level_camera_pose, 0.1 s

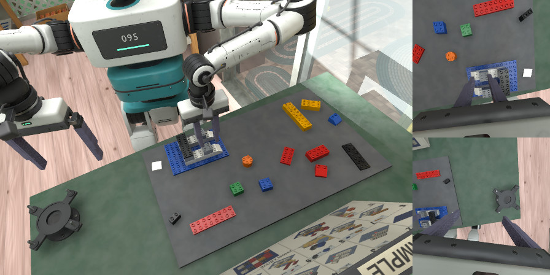R -379 482 356, 0 100 0, -99 0 -13, 128. L -59 629 504, -1 100 0, -94 -1 -33, 39. Base. Camera 718, -8 77 63, 99 10 0
R405620339500600500401500487128 L485657376499600500406499467039 B500500500

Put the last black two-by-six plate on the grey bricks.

L502657375500600500405500467039
